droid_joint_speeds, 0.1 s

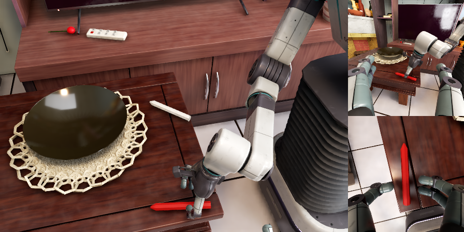R joints 58 -17 -58 72 -2 -97 158, 653 130 53, 32 -11 -94, -17 -98 5, 46, tips 0 -32 130, 12 31 131, -12 31 131. L joints 34 36 20 96 121 -94 22, 632 350 250, 19 -98 -8, -98 -19 0, 126, tips 0 75 145, 12 -74 147, -12 -74 147. Torso joints 30. Camera 783 539 815, -15 -67 -72, -98 22 0

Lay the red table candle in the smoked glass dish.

[0.12, -0.02, -0.01, 0.25, -0.07, -0.23, -0.02, 0.63, 0.000, 0.000, 0.000, 0.000, 0.000, 0.000, 0.000, 0.000, 0.000, 0.01, 0.07, 0.17, 0.26, 0.14, 0.05, 0.12, 0.00, 0.000, 0.000, 0.000, 0.000, 0.000, 0.000, 0.000, 0.000, 0.000, -0.066]
